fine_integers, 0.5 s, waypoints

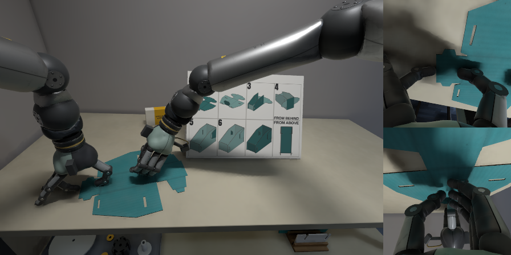R 554 150 32, -3 57 -82, -100 -5 0, 3, tips 0 -11 145, 23 9 146, 0 10 147, -23 10 147. L 542 294 1, 0 -2 -100, 4 -100 2, 35, tips 0 26 129, 23 -103 129, 0 -26 131, -23 -103 129. Base. Camera 149 140 409, 81 -28 -52, -30 -95 6
55434,15041,3196,-19299,18346,6035,308,0,-1119,14509,2303,917,14649,0,960,14658,-2303,960,14658,54231,29392,133,31196,651,10,3482,0,2615,12872,2303,-10252,12928,0,-2637,13074,-2303,-10263,12890,0,0,0

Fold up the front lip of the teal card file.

55426,15021,2555,-19280,18337,6055,302,0,-1107,14514,2303,1515,14949,0,922,14653,-2303,922,14653,54235,28994,-57,31214,648,-27,3930,0,3115,13072,2303,-10393,12788,0,-2539,13082,-2303,-10233,12880,6,-22,-4
